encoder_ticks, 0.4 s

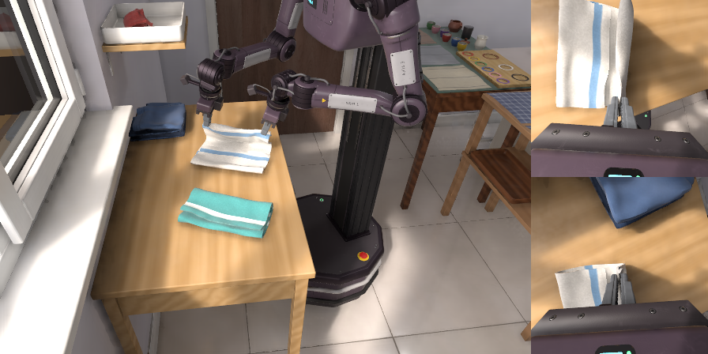R joints 8 9 -26 95 -19 -101 79, 457 -134 856, 8 -25 -97, -59 -80 15, 5. L joints -20 13 -33 118 -29 -73 30, 291 -13 854, 18 -31 -93, -58 -80 15, 5. Torso joints 823. Base. Camera 707 1033 1577, -29 -72 -64, -93 37 0
2141,2149,1747,3129,1835,903,2949,5,1819,2198,1674,3396,1715,1217,2390,5,823,0,0,2048

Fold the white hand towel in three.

2214,2122,1688,3034,1849,898,2973,7,1767,2077,1854,3374,1565,1227,2325,6,823,0,0,2048
